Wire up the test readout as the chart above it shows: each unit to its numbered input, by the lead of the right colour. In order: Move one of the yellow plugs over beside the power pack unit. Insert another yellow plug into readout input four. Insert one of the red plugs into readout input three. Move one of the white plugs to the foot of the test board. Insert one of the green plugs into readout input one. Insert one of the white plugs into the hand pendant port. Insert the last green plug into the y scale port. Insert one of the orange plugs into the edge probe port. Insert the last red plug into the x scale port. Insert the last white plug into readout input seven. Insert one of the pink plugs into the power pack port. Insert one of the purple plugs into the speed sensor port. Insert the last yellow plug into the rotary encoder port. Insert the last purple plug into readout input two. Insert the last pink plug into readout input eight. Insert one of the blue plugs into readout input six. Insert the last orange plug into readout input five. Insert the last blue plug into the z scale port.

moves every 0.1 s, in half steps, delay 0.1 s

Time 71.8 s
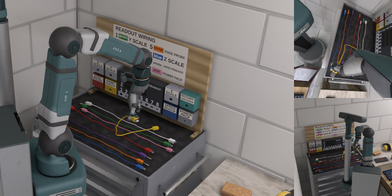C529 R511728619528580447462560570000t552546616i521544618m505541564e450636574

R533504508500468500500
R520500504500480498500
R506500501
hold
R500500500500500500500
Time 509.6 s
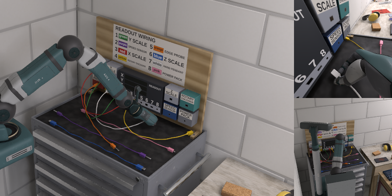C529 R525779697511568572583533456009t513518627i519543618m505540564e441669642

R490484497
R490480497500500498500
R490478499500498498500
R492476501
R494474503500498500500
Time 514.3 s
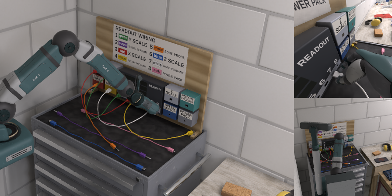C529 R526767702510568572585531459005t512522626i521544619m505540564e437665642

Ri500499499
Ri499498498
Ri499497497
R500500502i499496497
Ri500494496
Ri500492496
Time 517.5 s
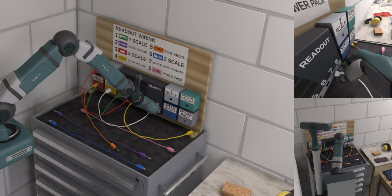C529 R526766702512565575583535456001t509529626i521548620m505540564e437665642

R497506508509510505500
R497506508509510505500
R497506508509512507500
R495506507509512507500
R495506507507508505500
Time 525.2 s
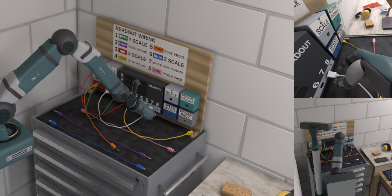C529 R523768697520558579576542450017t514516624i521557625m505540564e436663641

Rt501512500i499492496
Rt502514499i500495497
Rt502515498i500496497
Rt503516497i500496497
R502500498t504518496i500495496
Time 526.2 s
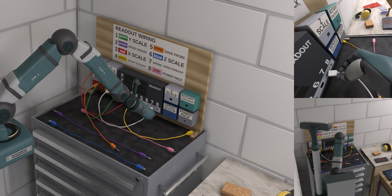C529 R523768697520558579576542450000t513534625i518548620m505540564e436663641

hold
R498498500
R496498501
R494496503
R496496503
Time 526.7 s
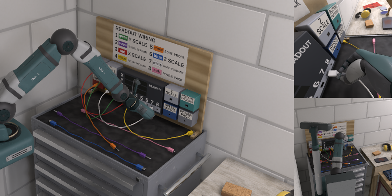C529 R523768697519558579576542450000t514533624i518546619m505540564e436663641

R496496503500500500500
R496496503
R496498503
R498500504500500500500
R498500504
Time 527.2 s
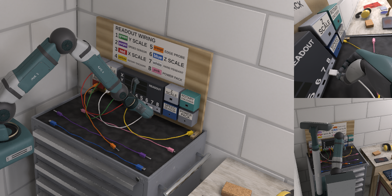C529 R522767698519558579576542451000t514533624i518546619m505540564e435662641

R498500504
R498498504500500500500
R498498504
hold
hold
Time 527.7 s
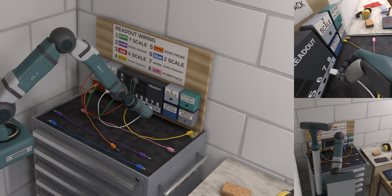C529 R521767699519558579576543451000t514533624i518546619m505540564e435662641

hold
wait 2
R501502504
hold
R503502504500500500500
R505502507
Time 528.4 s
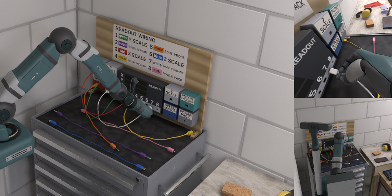C529 R521767699518558579576543451000t514532624i518546619m505540564e435662641

hold
R505500507
R507500509
R509500509t503502501i501494496
R509500509t504507500i502490494
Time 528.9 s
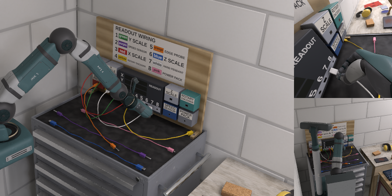C529 R521767699518558579576543451000t514531624i518545618m505540564e435662641

R511500511i502490494
R511498511t504508500i502491494
R511498511t504510499i501491494
Rt505513498
hold
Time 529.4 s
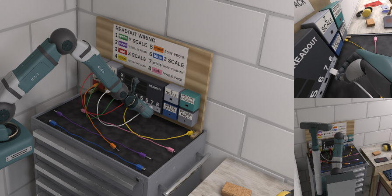C529 R521767700518558579576543451000t515528626i519542616m505540564e435663642

hold
R511500509
R513500510
R513500508
R515500508
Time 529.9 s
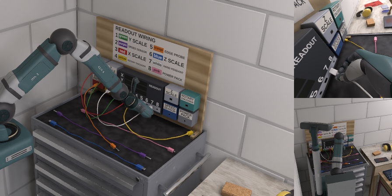C529 R521768700518558579576543451000t515528626i520542616m505540564e436663642

R515500510
R515500510
R515498510t503507497
R517500512t504508497
hold
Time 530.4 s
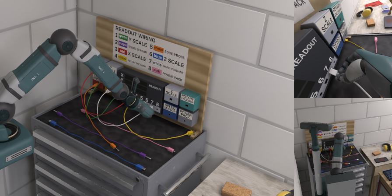C529 R522768700518558579576543451000t514526625i520540614m505540564e436664642

Rt506516495i500495497
Rt507522493
Rt507521494
hold
hold
hold
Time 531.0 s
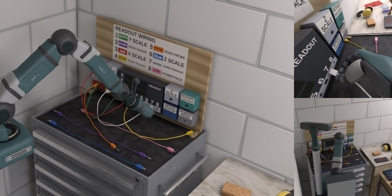C529 R522768700518558579576543451000t514528625i520542614m505540564e436664642

R515500510
hold
hold
R517500510
hold
hold
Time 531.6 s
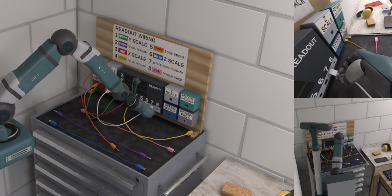C529 R523768700518558579576543451000t514528625i520542614m505540564e436664642

hold
hold
R513498508
R511498505
R508500503
R504500500
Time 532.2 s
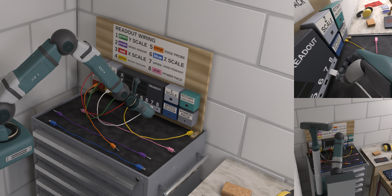C529 R523768700518558579576543451000t514529625i520542615m505540564e436663642

R502500498
R500500496
R499500494
R497500494
R497500492i500494496
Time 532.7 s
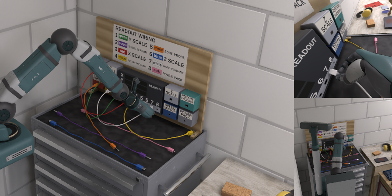C529 R522768700519558579576542451000t515530625i520543616m505540564e436663641

Ri500494497
hold
Rt506518494
hold
R496500498
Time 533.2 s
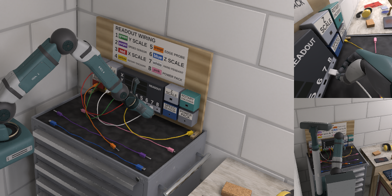C529 R522768699519558579576542451000t516531625i520544617m505540564e436663641

hold
R498500498
R500500500
hold
R502498502
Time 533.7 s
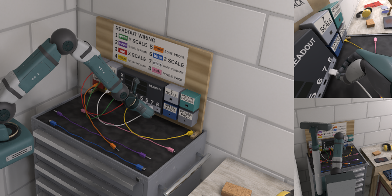C529 R522768699519558579576542451000t515531624i520544617m505540564e436663641

R503500504
R505500507
R509500507
R509498507
R507498505i500494497
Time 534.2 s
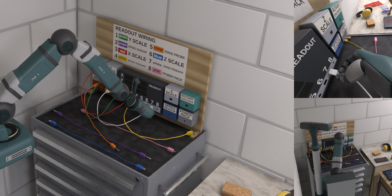C529 R523768700518558579576543451000t515531624i520544617m505540564e436664642

R504500502i500495497
R502500502
R502498502
R502498502i497494497
hold
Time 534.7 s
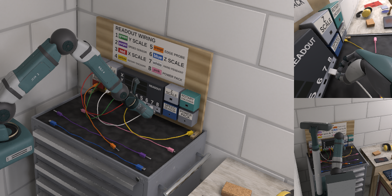C529 R522768700519558579576543451000t516531624i522545617m505540564e436663641

R502500502
hold
Rt502496500i500503503
Rt500484501i501503503
Rt500481501i501504503
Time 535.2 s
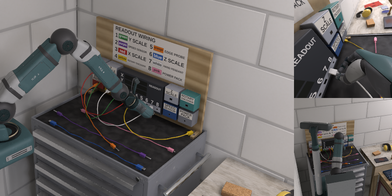C529 R522768699518558579576543451001t516526625i520545618m505540564e436663641

Rt499481500i502507504
Rt499486499i502509505
Rt499494499i502511505
Rt500500499i501511505
Rt500502500i500511505
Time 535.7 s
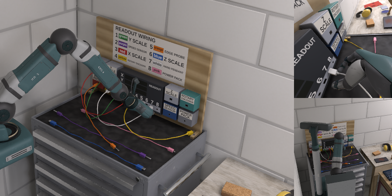C529 R522768699518558579576543451021t515508624i521547620m505540564e436663641

Ri500511504
Ri499511504
Ri500510504
Ri501502502
Ri501494499
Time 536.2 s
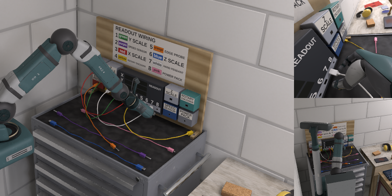C529 R522768700518558579576543451025t515509624i521558624m505540564e436663642

Ri500492498
hold
R500494498
R496480498i500497500
R493466489498500500500
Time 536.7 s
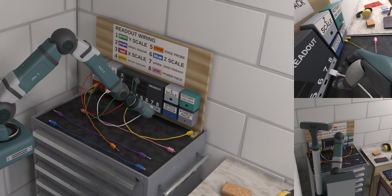C529 R522765699519558579576543451021t515509625i521550623m505540564e435662641

R491458475494498497500i500499500
R496462463488492497500
R509474457479486493500
R521486458475480493500i500501500
R527490461473480493500
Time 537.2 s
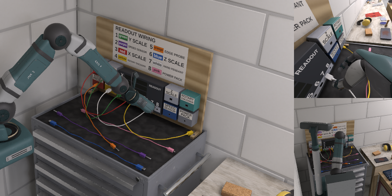C529 R524758689513570571584530454020t515509625i521549623m505540564e431656635

R527492463472478495500
R527492463472478495500
R527492465474478495500
R526494467474476495500
R524494469474476495500
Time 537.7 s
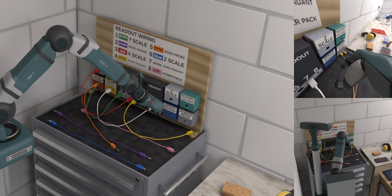C529 R530757680505583555593517466021t515509625i521550623m505540564e434657632

R522494468476476495500
R522496472476476495500
R521498474476474495500
R519500474476474495500
R517502476476474495500
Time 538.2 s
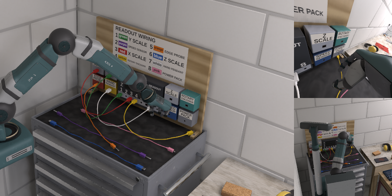C529 R536756671498594533599506489021t515509625i521550623m505540564e437659630

R517502476478474495500
R517506478478474495500
R517508480478474495500
R515508480478474497500
R515510480478472497500
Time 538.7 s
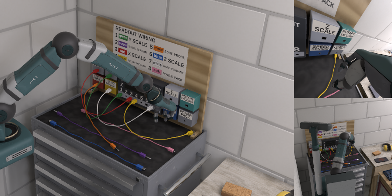C529 R540758665496599514599503511021t515509625i521550623m505540564e440662629

R514512482478472495500
R514512484478472495500
R512514483478472497500
R510516483480472498500
R510518483480472498500
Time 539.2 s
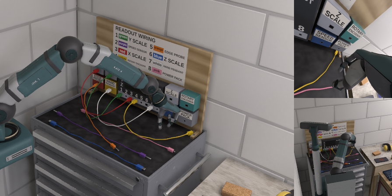C529 R544762659499600491592505538021t515509625i521550623m505540564e444666629

R510518483480472496500
R510518483480472496500
R510522485480472498500
R510528485480472498500
R508532485480472498500
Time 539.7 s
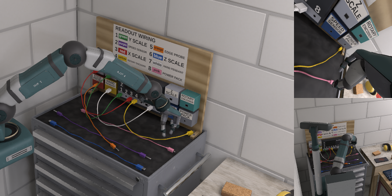C529 R547769654507596473579511560021t515509625i521550623m505540564e447671629

R508540485480472498500
R507538489482474496500
R503532490486480496500
R501520494492488499500
hold
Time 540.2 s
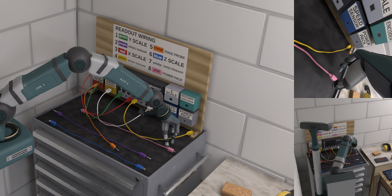C529 R548776651515592463568518572021t515509625i521550623m505540564e451676629

R500502500
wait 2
Ri500496498
hold
Ri499497498
Ri499498498
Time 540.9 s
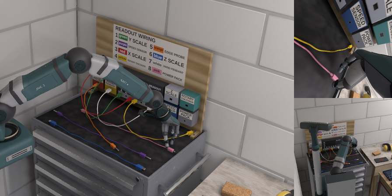C529 R548777651515592463567518572017t515509625i520543618m505540564e451676629

hold
Ri500498498
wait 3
R502504498
R502508496
R502512496
R502512498
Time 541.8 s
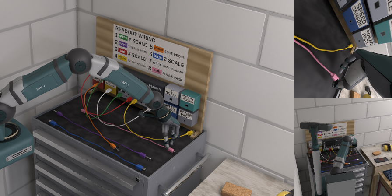C529 R549778651515592463568518572017t515509625i520543618m505540564e452677629

R500510498
R500510498
R498510498
R498510500
hold
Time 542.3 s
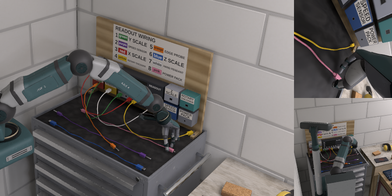C529 R549781650515592463568518572017t515509625i520543618m505540564e452678629

R500502500
hold
hold
Rt502514500
Rt501511501
Rt501511501
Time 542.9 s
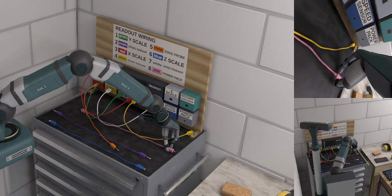C529 R549781650515592463568518572009t516518625i520543618m505540564e452678629

Rt501510500
Rt500511500i500499499
Rt500513499i500498498
Rt500515498
Rt501518497i500494496
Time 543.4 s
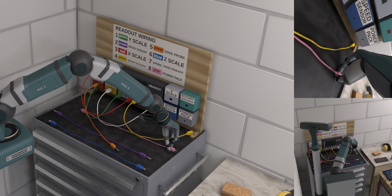C529 R549781650515592463568518572003t515525626i521546619m505540564e452678629

Rt501518496i499492495
Rt502519495i498493496
hold
hold
hold
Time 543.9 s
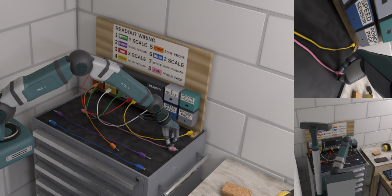C529 R549781650515592463568518572001t512528625i518549620m505540564e452678629

hold
R500492498
R500480496
R501468492500500500500
R501462488500502500500
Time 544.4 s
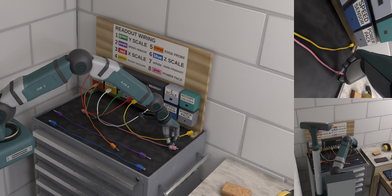C529 R549777650515592463568518571001t512528625i518549620m505540564e451676628

R500462480500504500500
R497466471500504500500
R496472465500506500500
R495478461500506500500
R493484457500508500500
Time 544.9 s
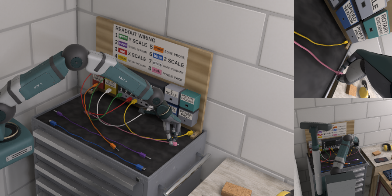C529 R548769642513592462571518568001t512528625i518549620m505540564e448670624

R493486457500508500500
R493486457500508500500
R491488457500508500500
R489490456500508502500
R489488456500506502500
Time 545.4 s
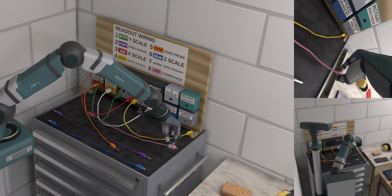C529 R546765630511592462576517563001t512528625i518549620m505540564e446666619

R489490456500506500500
R489492456500508500500
R487494456500508500500
R487494456500508500500
R487492456500506500500
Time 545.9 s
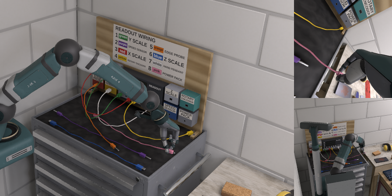C529 R542763619508592461580517558001t512528625i518549620m505540564e443662615

R487492456498506500500
R485494458500508500500
R485494458500508502500
R483494456500508502500
R483494456500508500500
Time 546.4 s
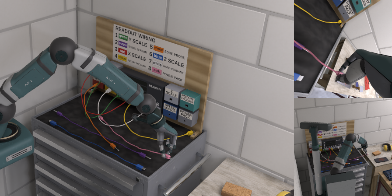C529 R538762606505592461584518551001t512528625i518549620m505540564e440659610

R483494458500508500500
R481496459500508500500
R481498457498508500500
R483498458498506500500
R486500466500506502500
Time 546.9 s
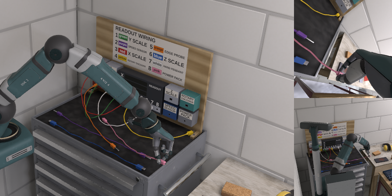C529 R533761595502592460587518546001t512528625i518549620m505540564e436656606

R489500476500506502500
R494500485
hold
hold
hold
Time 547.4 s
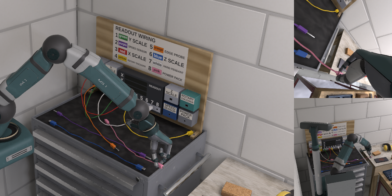C529 R532761593501592460588518544001t512528625i518549620m505540564e436656605

R503498494
R508496487500502500500
R513496477500504500500
R516496472500506500500
R518496468
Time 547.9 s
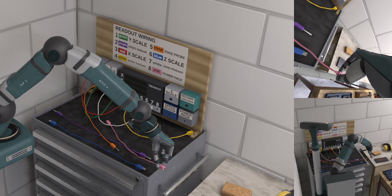C529 R535760588500592460589518541001t512528625i518549620m505540564e437657604

R516494468500504498500
R518494468500506498500
R518494468500506500500
R518494468500504500500
R518494468498504500500
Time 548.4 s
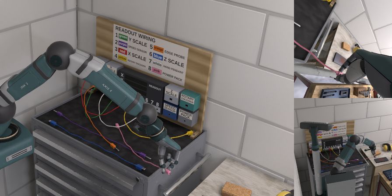C529 R540758579498592460591518537001t512528625i518549620m505540564e440660600

R516494468500504500500
R516494468500506500500
R518496468
R518496468500504500500
R515496476500504498500
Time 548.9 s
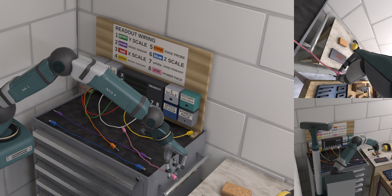C529 R545757571496592461593518533001t512528625i518549620m505540564e443664597

R508498483
R503498490
R500498496500500500500
hold
R500500500
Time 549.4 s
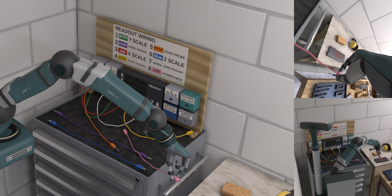C529 R546757569496592460593518532001t512528625i518549620m505540564e444665596

hold
R500494500
R500480502
R499462506
R497446508500498498500
R497438510498498498500
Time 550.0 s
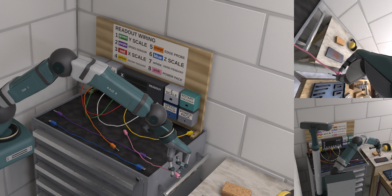C529 R546750570497592460593517533001t512528625i518549620m505540564e441662597

R496434514498498498500
R496434516500498498500
R494436519500498498500
R493436521499496496500
R491438523499496496500
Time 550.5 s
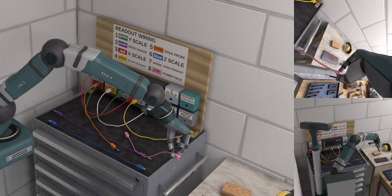C529 R544730575502591459592514535001t512528625i518549620m505540564e435655600

R489440527498496498500
R486442529498494498500
R486444533499494496500
R483446536499494496500
R483448536498492498500
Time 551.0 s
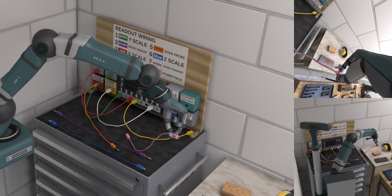C529 R541716583507591458591511540001t512528625i518549620m505540564e426649604

R481448538498492498500
R481450540499492496500
R477450541499492496500
R475452541499490496500
R474454543497490496500
